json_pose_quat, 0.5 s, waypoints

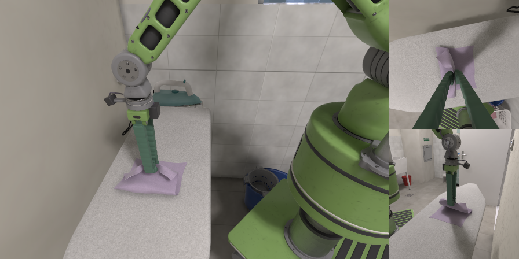R 484 457 961, 0 0 -100, 68 -74 -1, 2. Camera 54 646 1426, 61 -53 -59, -66 -75 0
{"arm": {"position": [0.484, 0.457, 0.961], "rotation": [0.003, -0.932, -0.363, 0.001], "gripper": 0.002}}

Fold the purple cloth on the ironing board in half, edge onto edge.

{"arm": {"position": [0.516, 0.423, 0.918], "rotation": [-0.001, -0.932, -0.361, -0.001], "gripper": 0.005}}
